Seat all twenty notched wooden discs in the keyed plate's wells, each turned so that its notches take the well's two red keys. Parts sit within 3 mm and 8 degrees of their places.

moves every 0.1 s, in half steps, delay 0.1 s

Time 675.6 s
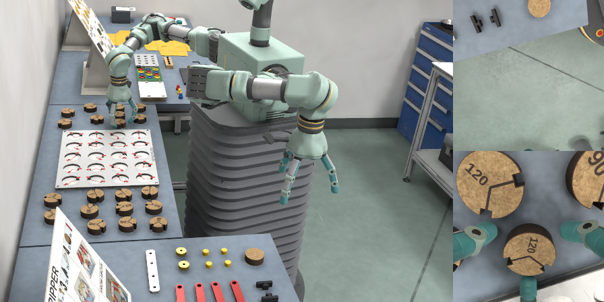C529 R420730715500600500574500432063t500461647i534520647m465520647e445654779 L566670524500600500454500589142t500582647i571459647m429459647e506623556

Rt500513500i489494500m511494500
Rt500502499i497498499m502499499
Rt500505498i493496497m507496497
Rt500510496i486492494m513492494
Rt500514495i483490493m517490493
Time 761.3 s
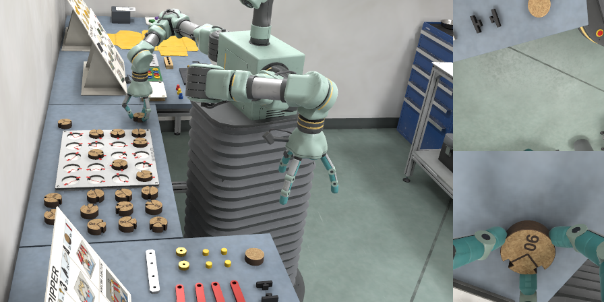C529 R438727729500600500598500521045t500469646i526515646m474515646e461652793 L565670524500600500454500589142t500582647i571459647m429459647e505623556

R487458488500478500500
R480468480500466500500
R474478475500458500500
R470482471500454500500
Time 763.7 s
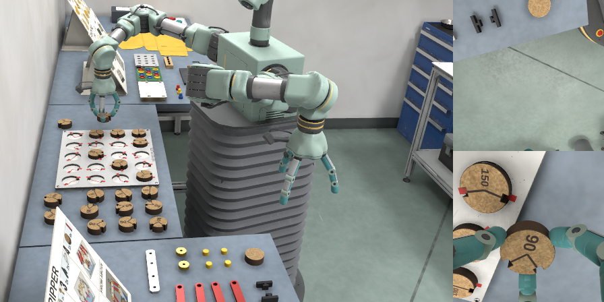C529 R407719701500600500483500599045t500469646i526515646m473514646e435643764 L566670524500600500454500589142t500582647i571459647m429459647e506623557

R471498472501452502500
R471496472498452501500
R470496471498450501500
R471498472500452500500
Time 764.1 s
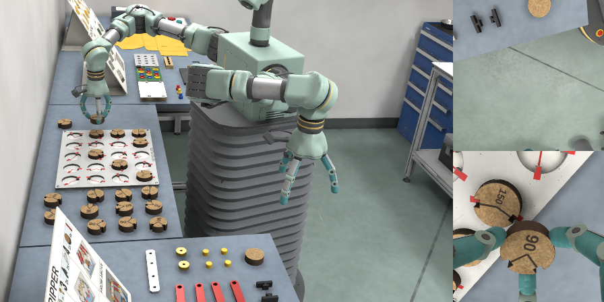C529 R402719696500600500457500590045t500469646i526515646m473514646e432642759 L565670524500600500454500589142t500582647i571459647m429459647e506623557

R470502471500452500500
R468502472500452500500
R465502472500452500500
R465500472498452501500
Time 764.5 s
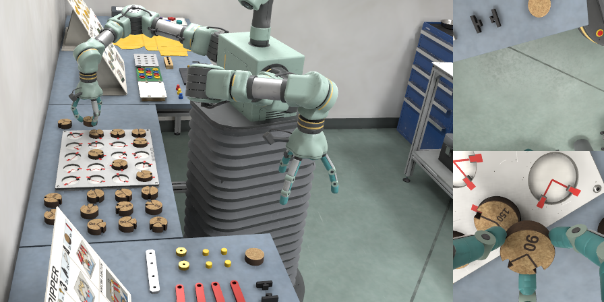C529 R397719691501600500434500575045t500469646i526515646m473514646e429642752 L566670524500600500454500589142t500582647i571459647m429459647e506623557

R465502472498452501500
R468502472498452501500t500512496i487492495m515493495
R468504472501452502500
R471504472501454502500
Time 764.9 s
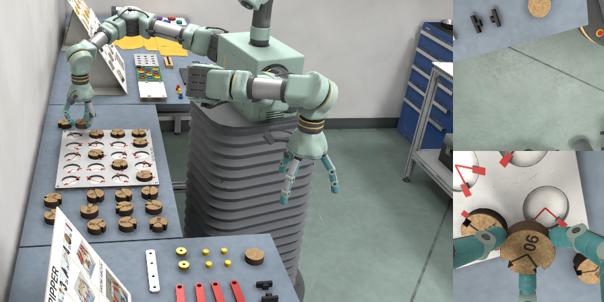C529 R391720687500600500416500554045t500469646i526515646m474515646e427642745 L566670524500600500454500589142t500582647i571459647m429459647e506623557

R475506474500460500500
R482508479500466500500
R487516485500474500500
R491522489498482501500
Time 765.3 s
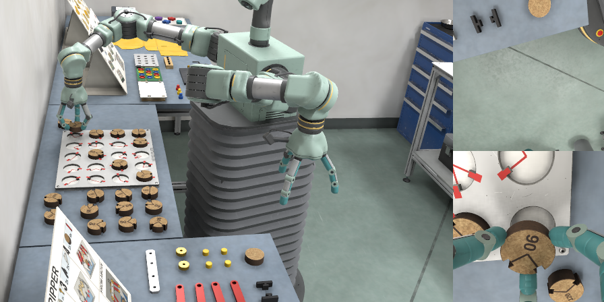C529 R387722682500600500406500535045t500469646i526515646m474515646e425643739 L566670524500600500454500589142t500582647i571459647m429459647e506623557

R496524495
R499520498m514491494
R500510500
hold
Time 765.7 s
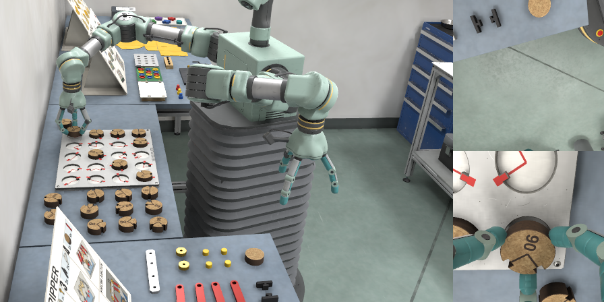C529 R387726682500600500405500532045t500469646i526515646m474514646e424645738 L566670524500600500454500589142t500582647i571459647m429459647e506623557

R501500502
hold
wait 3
R501500502502498499500
hold
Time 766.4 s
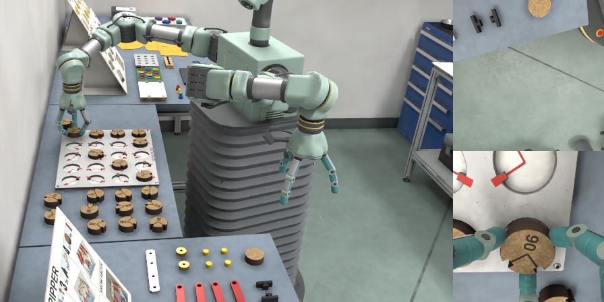C529 R386726682500600500405500532045t500469646i526515646m474514646e424645738 L566670524500600500454500589142t500582647i571459647m429459647e506623557

R503504503
R503504503
R504506505
R503506503
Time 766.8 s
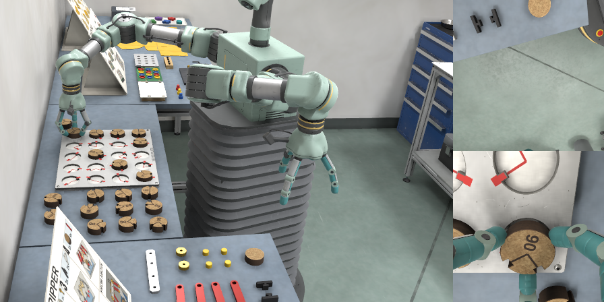C529 R386727682501600500405500531045t500469646i526515646m474514646e424646737 L566670524500600500454500589142t500582647i571459647m429459647e506623557

R504506502
R503508500
R501508502
hold
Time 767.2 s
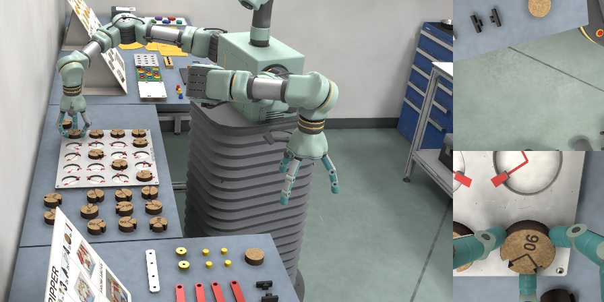C529 R387729682501600500405500531044t500469646i526514646m474514646e424647737 L566670524500600500454500589142t500582647i571459647m429459647e506623557

hold
R501498502t500509497i490494496m510494496
R501496502t500503499i497498499m504498499
R502484499t500499500i501500500m499500500
R502470499t500498500i502501500m498501500
R501450502t500497500i502502500m497501500
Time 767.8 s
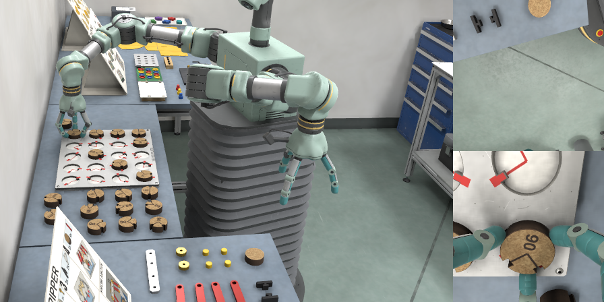C529 R386727682501600500405500531048t500467646i528515646m472515646e424646737 L565670524500600500454500589142t500582647i571459647m429459647e506623557

R499438511498502501500t500496500i503502500m497502500
R483442536500504500500t500497500i503502500m497502500
R463454561500508500500i503502500m497502500
R445476581500512500500m498502500
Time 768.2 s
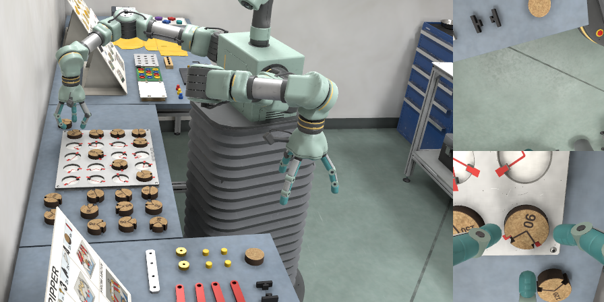C529 R384718686500600500405500533056t500463646i531517646m469517646e425641741 L566670524500600500454500589142t500582647i571459647m429459647e506623557

R441494587500512500500i502501501
R444510585500512500500t500499501i501501501
R451518576500510500500m499501501
R466524558501508502500t500499500
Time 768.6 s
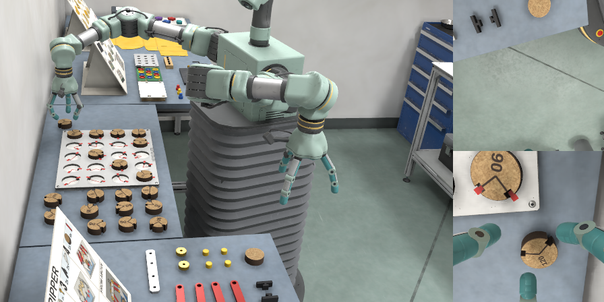C529 R374719699501600500408501539059t500462647i533519647m468518646e426643744 L565670524500600500454500589142t500582647i571459647m429459647e506623557

R480528541501506502500
R491528523
R499526514
hold
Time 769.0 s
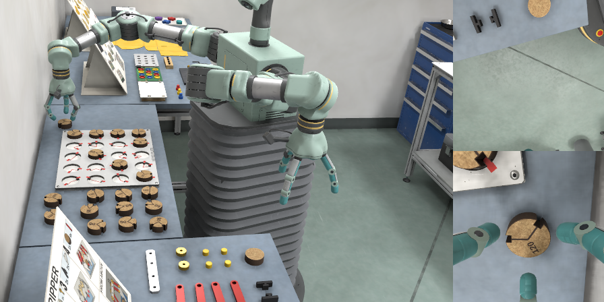C529 R371724705500600500409500541060t500462646i533519647m467519647e426646745 L566670524500600500454500589142t500582647i571459647m429459647e506623557

hold
R503500500
hold
hold
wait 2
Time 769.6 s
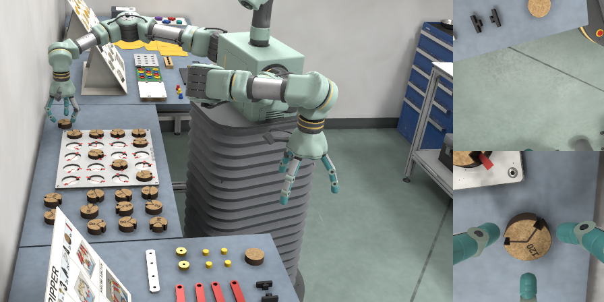C529 R371725705500600500409500541060t500462646i533519647m467519647e426646745 L566670524500600500454500589142t500582647i571459647m429459647e506623557

R504496499
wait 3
R503502500
R503508500
R503514500
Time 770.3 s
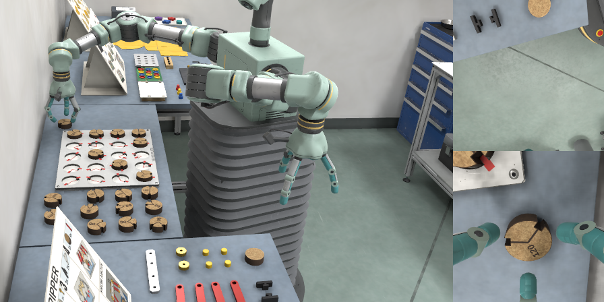C529 R372725705500600500409500541060t500462646i533519647m467519647e426647745 L566670524500600500454500589142t500582647i571459647m429459647e506623557

R504518502
R504518502
R504516502
R503510500
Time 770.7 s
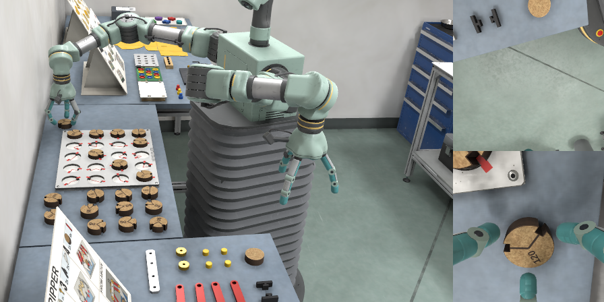C529 R372729705500600500409500541060t500462646i533519647m467519647e426648745 L566670524500600500454500589142t500582647i571459647m429459647e506623557

hold
hold
R503498500
Rt500508500i492496500m508496500
Rt500511500i489494500m511494500
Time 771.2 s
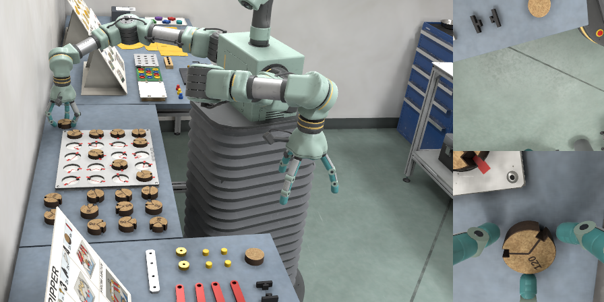C529 R372730704500600500409500541060t500462646i533519647m467519647e426649745 L566670524500600500454500589142t500582647i571459647m429459647e506623557

Rt500511501
Rt500502499i496498498m504498498
Rt500506497i490494495m510494495
Rt500511495i484491492m516490492
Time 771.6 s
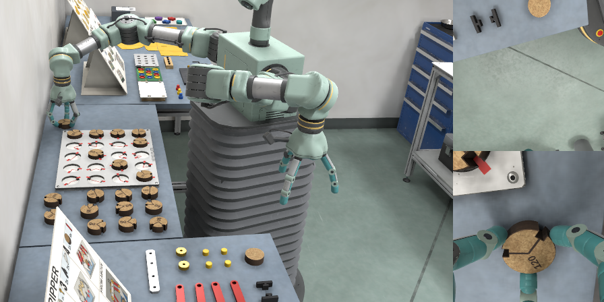C529 R372730704500600500409500541047t500469647i527516647m473516647e426649745 L566670524500600500454500589142t500582647i571459647m429459647e506623557

Ri484491493m516491493
Rt500512496
Ri485492494
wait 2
R503486500
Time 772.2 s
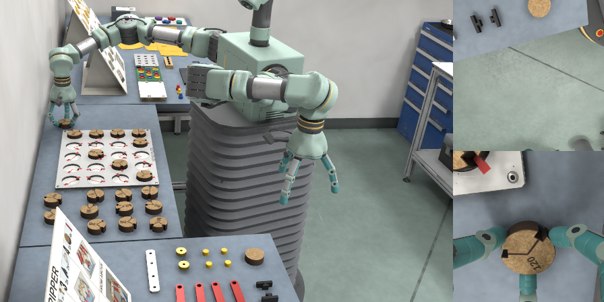C529 R372730704500600500409500541045t500469646i526515646m473515646e426649745 L566670524500600500454500589142t500582647i571459647m429459647e506623557

R504472499
R508456494
R513448484500504500500
R526454460500506500500
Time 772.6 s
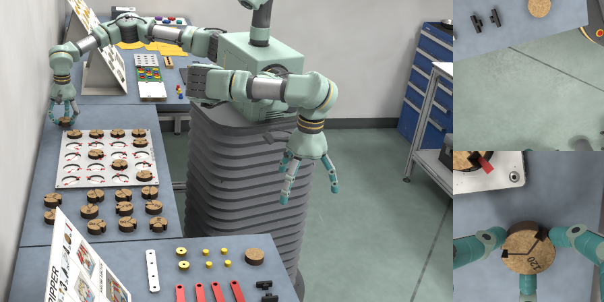C529 R372726704500600500409500541045t500469646i526515646m473515646e426646746 L565670524500600500454500589142t500582647i571459647m429459647e506623557

R541464434500510500500
R554474412500512500500
R562480403500516500500
R563486399499516498500
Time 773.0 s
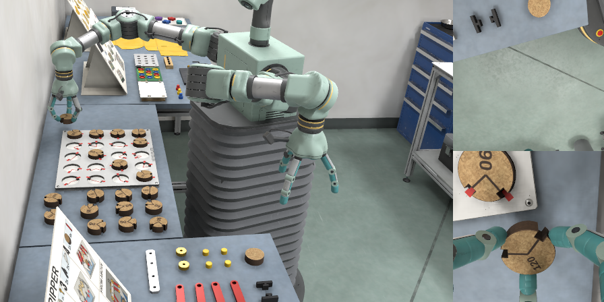C529 R378720693500600500411500546045t500469646i526515646m473515646e426643742 L566670524500600500454500589142t500582647i571459647m429459647e506623557

R564488396499516498500
R562492397500516500500
R563494399500516500500
R566498399500516500500
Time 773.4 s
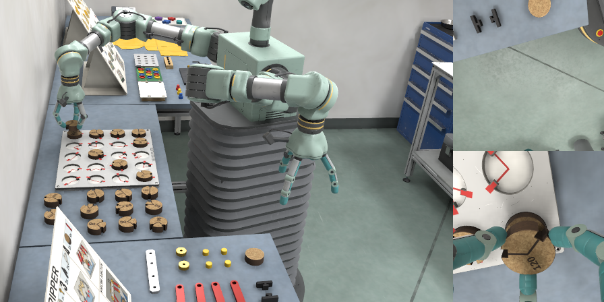C529 R388719676500600500416500554045t500469646i526515646m473515646e424642734 L566670524500600500454500589142t500582647i571459647m429459647e506623557

R568498400497514500500
R569500399497514500500
R571502398498516501500
R569502396500516500500
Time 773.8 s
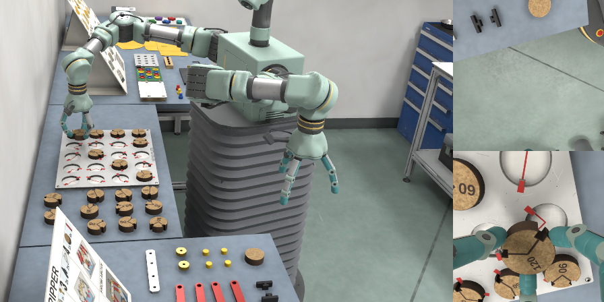C529 R399719660500600500421500561045t500469646i526515646m473515646e423642723 L566670524500600500454500589142t500582647i571459647m429459647e506623557

R566502399500516500500
R562500403500514500500
R557500407500514500500
R554504415500512500500
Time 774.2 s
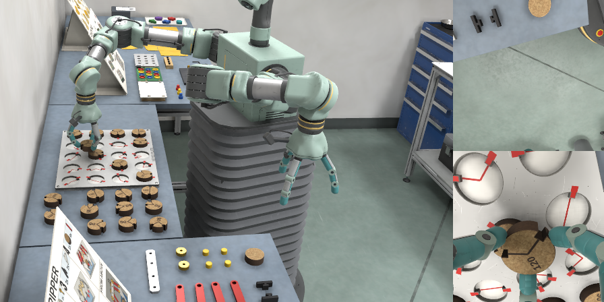C529 R410720643500600500427500568045t500469646i526515646m473515646e423643709 L566670524500600500454500589142t500582647i571459647m429459647e506623557

R547510426499512498500
R534520447
R521526469497506500500
R511526488498502501500
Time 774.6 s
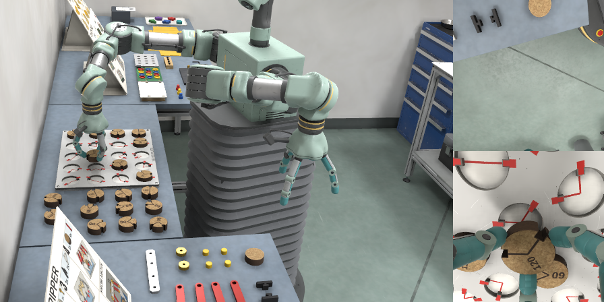C529 R417722631501600500431500572044t500469646i526515646m473515646e424646699 L566670524500600500454500589142t500582647i571459647m429459647e506623557

R504520499
hold
hold
R501500502
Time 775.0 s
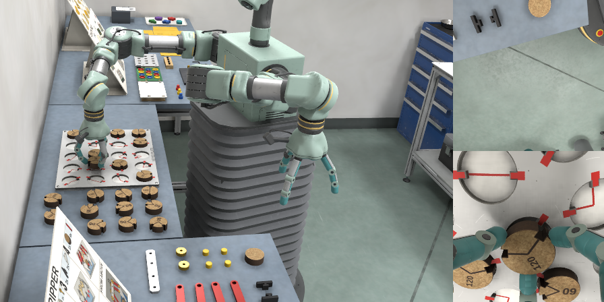C529 R418726630500600500431500573044t500469646i526515646m473515646e425648698 L566670524500600500454500589142t500582647i571459647m429459647e506623557

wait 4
R501496504
R500496506
hold
R500498506
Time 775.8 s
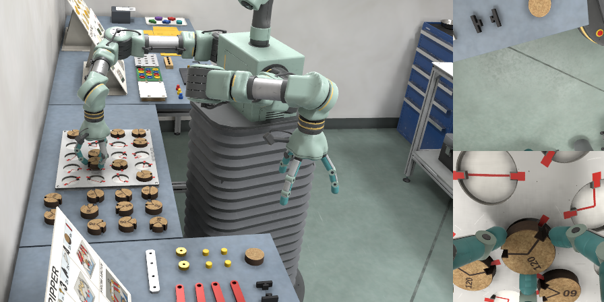C529 R418726630500600500431500573044t500469646i526515646m473515646e425648698 L566670524500600500454500589142t500582647i571459647m429459647e506623557

R501498504
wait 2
Rt500513495i486492495m514492495
hold
R501500502
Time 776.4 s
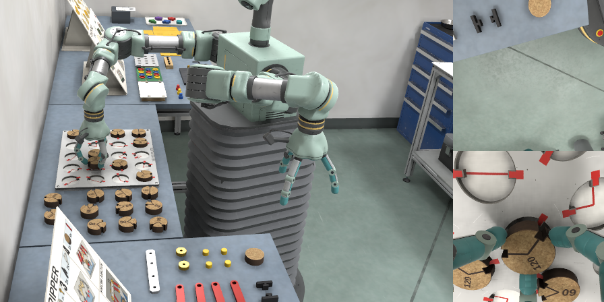C529 R417726630500600500431500573044t500469646i526515646m473515646e424648698 L566670524500600500454500589142t500582647i571459647m429459647e506623557

R501502502
R501504502
R503504503
R503504503
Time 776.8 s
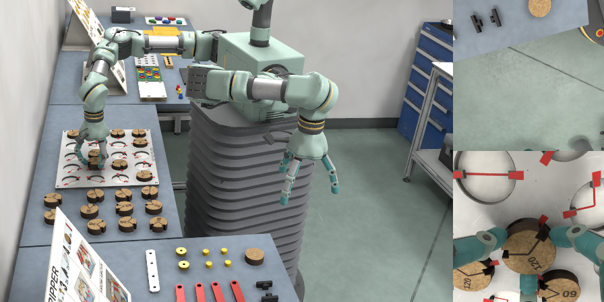C529 R417727630500600500431500573044t500470646i526515646m473515646e425648698 L566670524500600500454500589142t500582647i571459647m429459647e506623557

R503504503
R503506503500502500500
R503506503
R501506502
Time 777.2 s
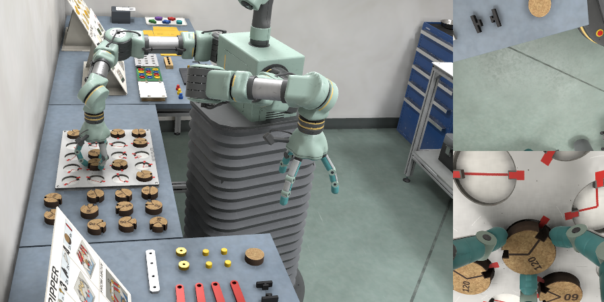C529 R418728630500600500432500573044t500470646i526515646m473515646e425649698 L566670524500600500454500589142t500582647i571459647m429459647e506623557

R501506502
R501506502
hold
R503504503
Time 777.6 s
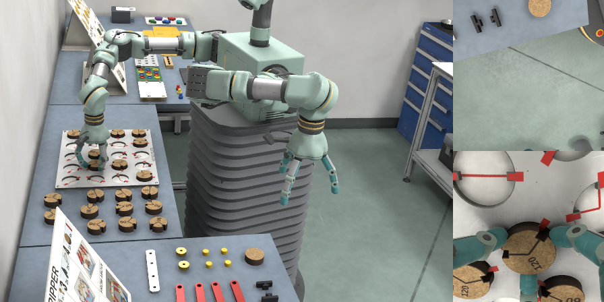C529 R418729630500600500432500573044t500470646i526515646m473515646e425650698 L566670524500600500454500589142t500582647i571459647m429459647e506623557

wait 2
R503502503t500509497i489493496m511493496
R503498503t500503499i496498499m504497499
R503486503t500499500i501500500m499500500
R503474503t500498500i502501500m498501500
R503454503t500497500i502502500m497502500
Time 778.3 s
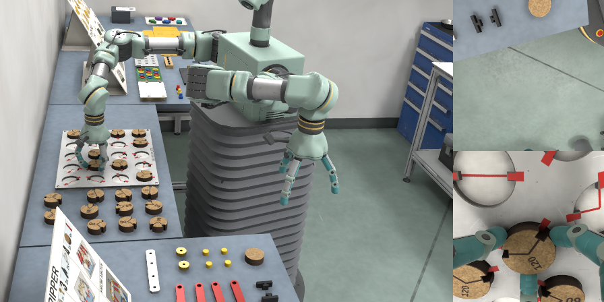C529 R418728630500600500432500573047t500468646i528516646m472516646e425649698 L566670524500600500454500589142t500582647i571459647m429459647e506623557

R504436505t500496500i503502500m497502500
R503422513t500496500i504503500m496502500
R504412523
R505410543t500498501
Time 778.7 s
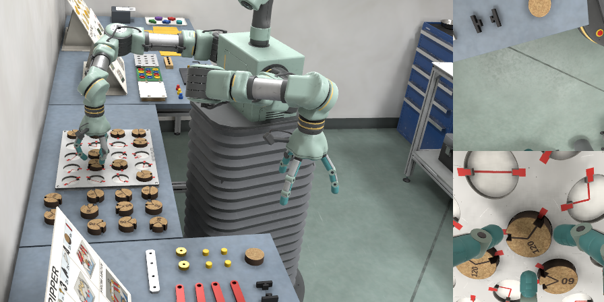C529 R418718631500600500432500573056t500464646i531518647m469518646e424641700 L566670524500600500454500589142t500582647i571459647m429459647e506623557

R507412560
R511422580
R515432592
R517440601
